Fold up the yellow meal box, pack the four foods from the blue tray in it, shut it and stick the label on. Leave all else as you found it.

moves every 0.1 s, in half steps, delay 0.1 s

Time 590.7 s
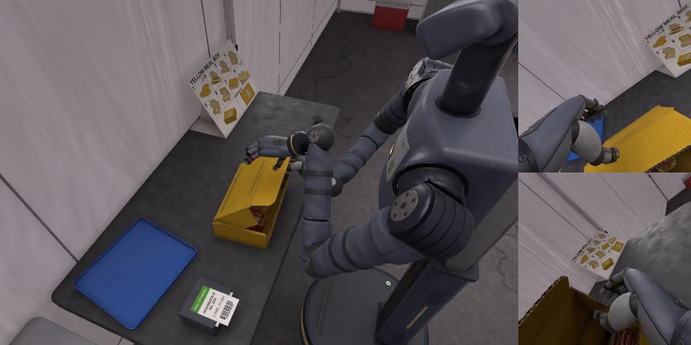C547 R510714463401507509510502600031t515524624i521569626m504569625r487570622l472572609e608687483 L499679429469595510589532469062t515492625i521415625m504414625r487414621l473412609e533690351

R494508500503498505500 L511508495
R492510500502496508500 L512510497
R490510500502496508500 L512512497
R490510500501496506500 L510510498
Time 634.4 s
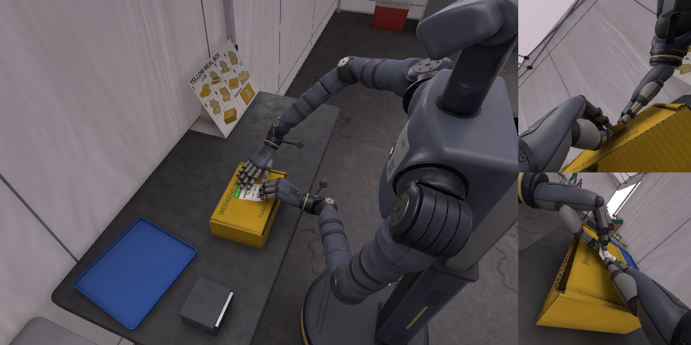C547 R495738460483596478443472423030t556604574i527644597m505654601r482645597l460623585e573649506 L499722435417549528546587484000t515460624i521448625m503448626r488453621l472451609e552699339

Lt500503500i500495500m500495500r500496500l500496500
Ri500498502m499494506 Lt500505500i500494500m500492500r500492500l500493500
Ri499498502m499494506 L500500500t500506500i500495500m500494500r500492500l500491500
Rr500498503 Lt500506500r500492501
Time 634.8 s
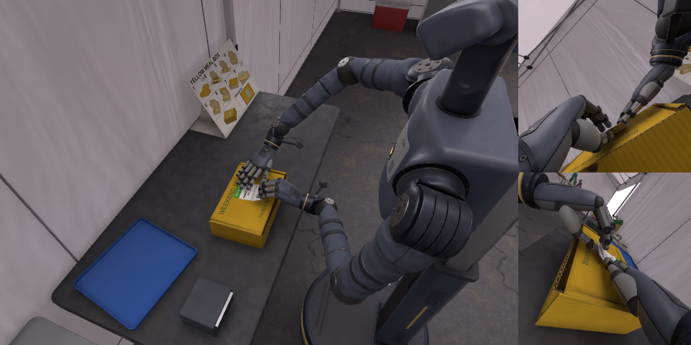C547 R495738460483596477443471423030t556604574i527643597m505654601r482645597l460623585e573649506 L499722435418549528546587484009t515465624i521442625m503441626r488445620l473443609e552699339

Lr500495501l500495500
R502508501m499494507 Lt499503499
Rr500498502 Lt499501499
Rr500499501 Lr500499500
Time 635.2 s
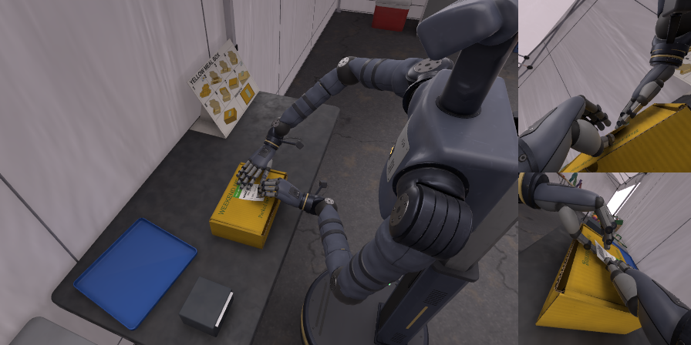C547 R495738460483596477443471423030t556604574i527643597m504654601r482645598l460623585e573649506 L498722435417549528546587484014t516469624i521440625m503440626r488440621l473438609e552699339

Lt499500500m501501500
Lt499499500
R500510502
Rm499493507 L504500499
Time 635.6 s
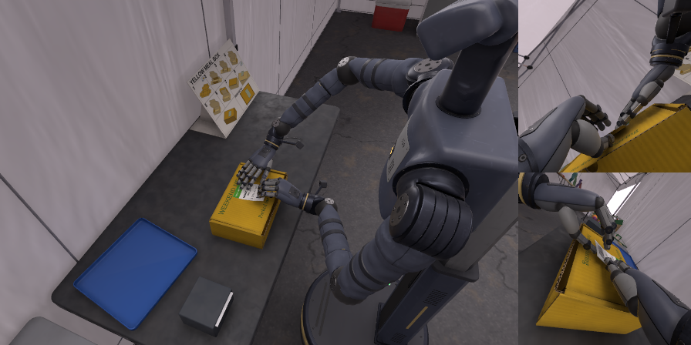C547 R495738460483596477443471423030t556604574i527643597m504654601r482645597l460623585e573649506 L499722435417549528546587484014t515469624i521440625m504440626r488440621l473438609e552699339

Rr501498502 L507500496t499499500
L511500495t499498500
L515498494
Rm499493508 L517496496
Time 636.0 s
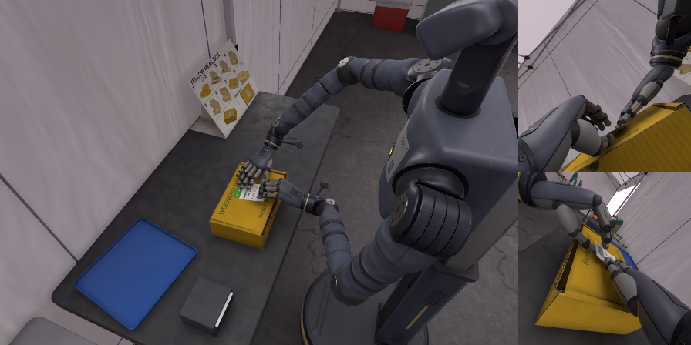C547 R495738460483596477444471423030t556604574i527643597m505654601r483645598l460623585e573650506 L500722434417549528546587484012t515468624i521440625m504441626r488440621l473438609e552699338

L519496495t499499500
Rm497493508r499499501 L521498493t500499500
Ri500500501r499499501 L522496490
Rm496493507 L522494488
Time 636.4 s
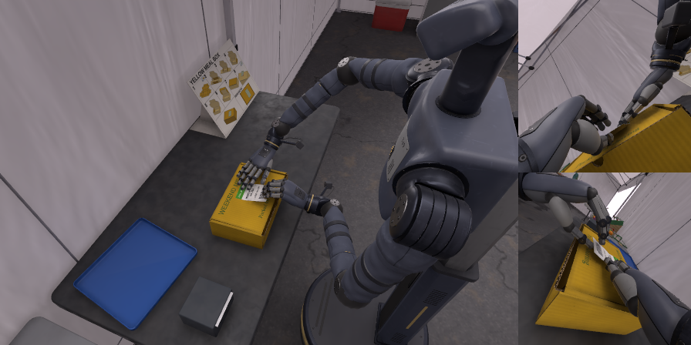C547 R495738460483596477444471422030t556604574i527643597m507654601r483644598l460623585e573650506 L503721433418549528546587484011t514467624i521440625m504441626r488440621l473438609e554700337

Rm495494507 L518494483
Ri500500499m496493507r499500501 L516492475e501502473
Ri500499501m495493507 L512486466
Ri501500500m495494506r499499501 L505482455
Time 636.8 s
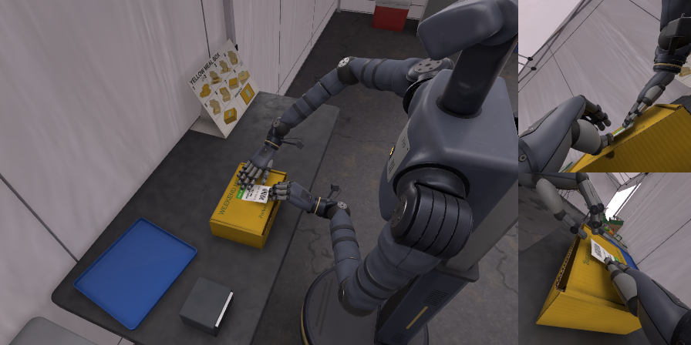C547 R495738460483596477444471422030t556604574i527643597m506654601r482645597l460623585e573650506 L508719428418549528546587484011t514467624i521440625m504441626r488440621l473438609e556700332

Ri500500499m495492508 L501480448
Rr499500500 L495480446
L490482451
Ri501501498 L490490459
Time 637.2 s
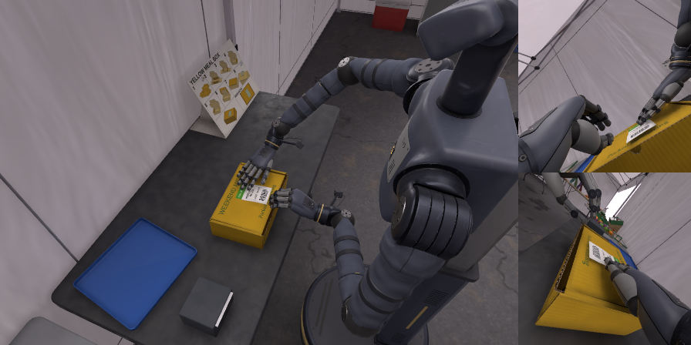C547 R495738459482596477444471422029t556604574i526642599m505653602r482644599l460623585e573650506 L508714417418549528546587484011t514467624i521440625m504441626r488440621l473438609e556699321

Rr500500499 L493496473e491494473
Ri501501497r500500499 L495498489
Ri501501497 L498500499
Ri501501496r500501498
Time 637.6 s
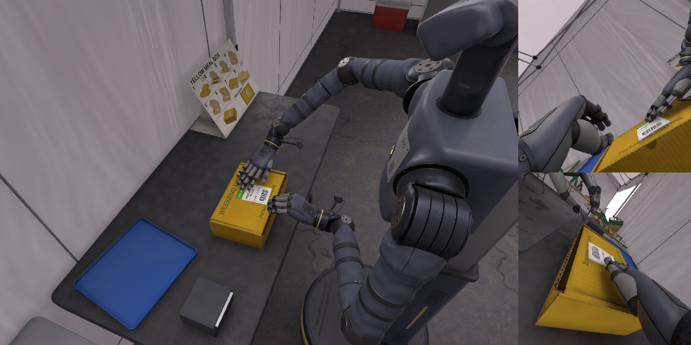C547 R495738459483596477444471422029t556604574i527642599m505653602r482644599l460623585e573650506 L507713412418549529546587484011t514467624i521440625m504441626r488440621l473438609e554698314

Ri501502495
Ri501502495r500501497
Ri500501499m495492508r501501497
Ri499498503r501501496 L496502501
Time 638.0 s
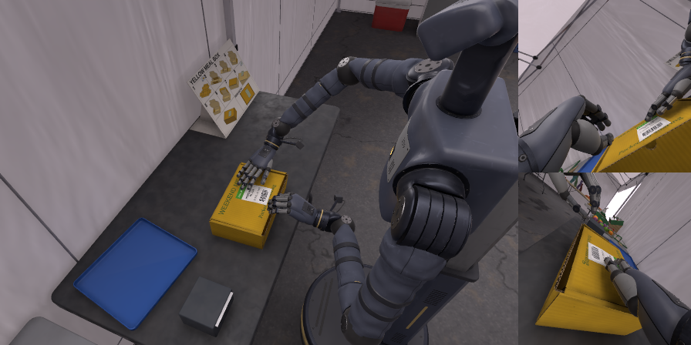C547 R495738459482596477444471422030t556604574i528645593m505653602r482644598l460623585e573650506 L507713412417549528546587484011t514467624i521440625m504441626r488440621l473438609e554698314

Ri499498504r500502495
Rr500503494
Ri500501500r500501499
hold
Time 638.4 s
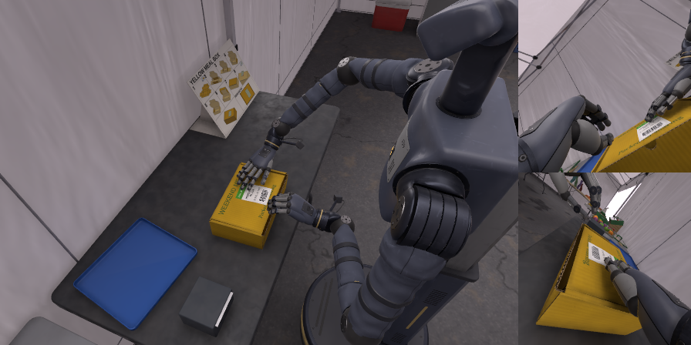C547 R495738459483596477444471422030t556604574i527644597m504654601r482647593l460623585e573650506 L507714412417549528546587484011t514467624i521440625m504441626r488440621l473438609e554698314

Rr500499503
Ri500499501m496491509r500498503
R499506504
hold
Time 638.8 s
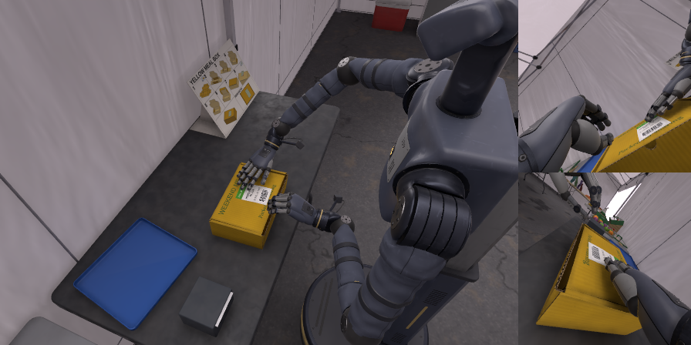C547 R495738459483596477444471422030t556604574i527644597m504654601r482646596l460623585e573650506 L507713412417549528546587484011t514467624i521440625m504441626r488440621l473438609e554698314

R499506504m496491509
hold
R497506505
R495506505503504495500m497491509
R496506507
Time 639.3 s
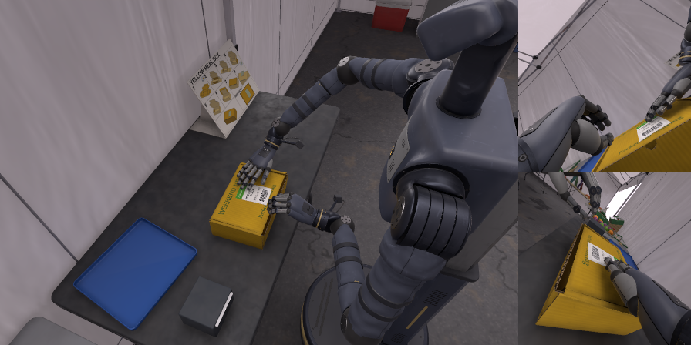C547 R495738460483596477444472422030t556604574i527643597m505653602r482645597l460623585e573649506 L507714412417549528546587484011t514467624i521440625m504441626r488440621l473438609e554698314

R496506507503506497500m496491509
R496506507
R496506509503506495500
R494506510503506495500
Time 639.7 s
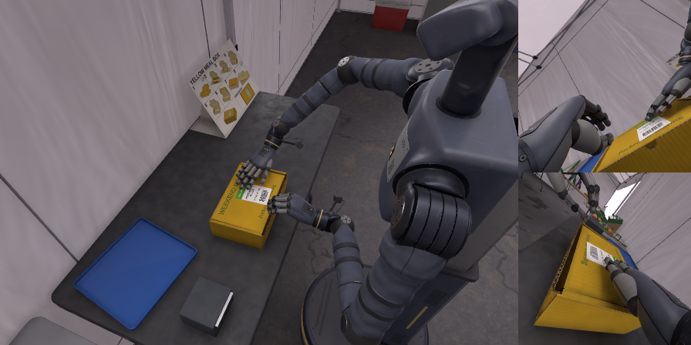C547 R494737460483596478443472423029t556604574i527643597m505653602r482645597l460623585e573649506 L507714412417549528546587484011t514467624i521440625m504441626r488440621l473438609e554698314

R496506507503506497500m495492509
R496506507
hold
R496506507503504495500m494491509
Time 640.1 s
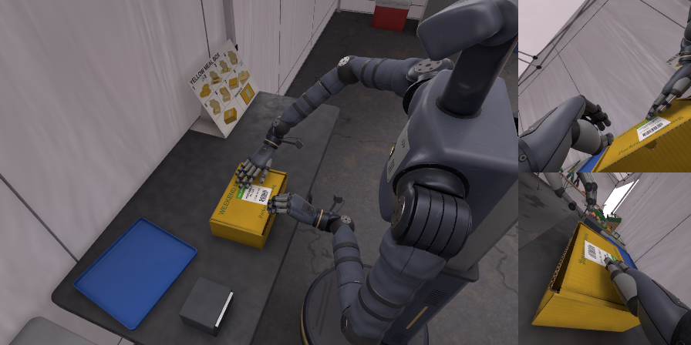C547 R494737461482596478441472424029t556604574i527643597m505653603r482645597l460623585e573649506 L507714412417549528546587484011t514467624i521440625m504441626r488440621l473438609e554698314

Rm494490509
R497506505
Rm495491508
Rm495493507
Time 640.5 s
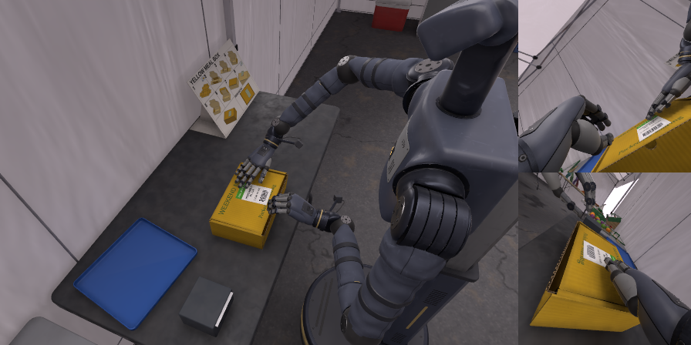C547 R494737461482596478441472424029t556604574i527643597m504652604r482645597l460623585e573649506 L507714412417549528546587484011t514467624i521440625m504441626r488440621l473438609e554698314

R500508506m495494506
R500506506505504495500
R502504508508504492500
R504502507510502491500
R504502507510502491500m498493507
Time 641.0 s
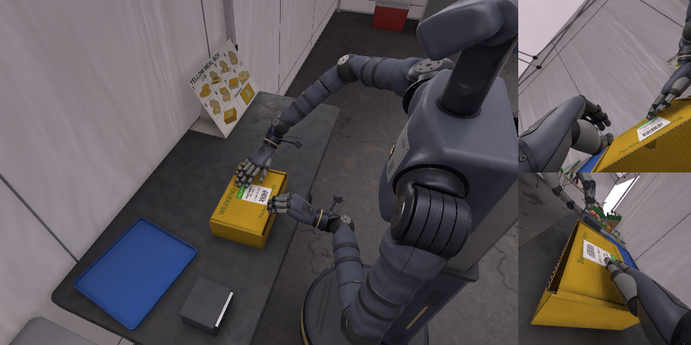C547 R494737461484597480440475424030t556604574i527643597m502653602r482645597l460623585e572647507 L507714412417549528546587484011t514467624i521440625m504441626r488440621l473438609e554698314

R504502509512502489500m499493507
R507502511511502487500
R513504517512502489500m500492508r500499501
R522504523512502489500m500491509
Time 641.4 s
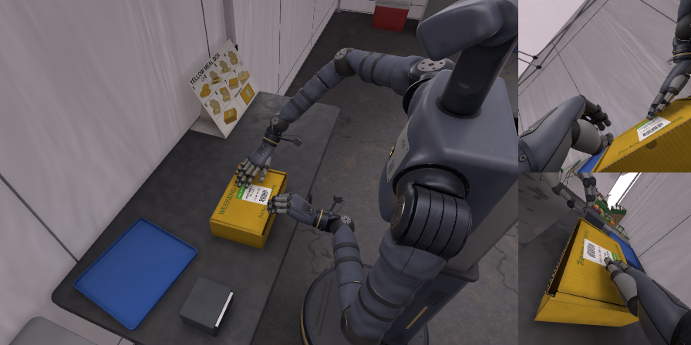C547 R495736462489598486438482423031t556604574i527644596m502655600r482645596l460623585e569641507 L507714412417549528546587484011t514467624i521440625m504441626r488440621l473438609e554698314

R538508513m501490511 L500500502
R551510500m502490511r500499502
R559510489r501498503
R562510484m503489512
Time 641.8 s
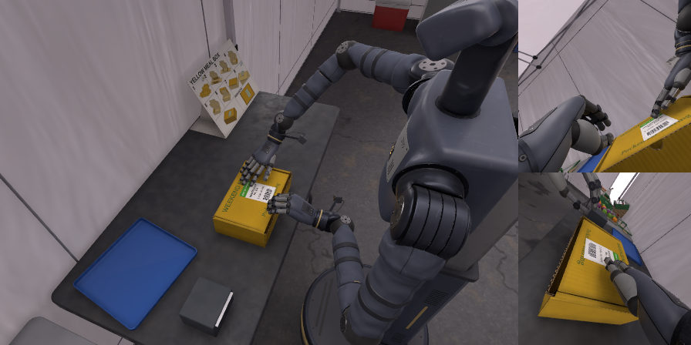C547 R501735464491599490437486424031t556604574i526644596m500656599r481646596l460623585e572637510 L506714412418549528546587484011t514467624i521440625m504441626r488440621l473438609e554698314

R562510483m504488513
R560510485i500499501m505488512
R558510485m505488512
R556510484m506488512
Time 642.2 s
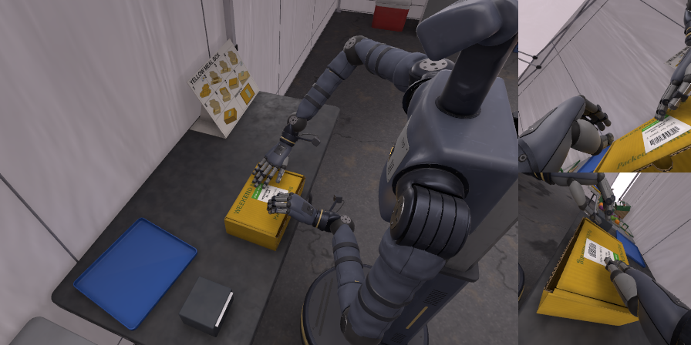C547 R512734461491599490436486424030t556604574i527644597m499654600r482645598l460623585e579635513 L507714412418549528546587484011t514467624i521440625m504441626r488440621l473438609e554698314

R534510473
R510512465m507488512r501499501
R484512475m508488512r501499501
R462514497m508489511
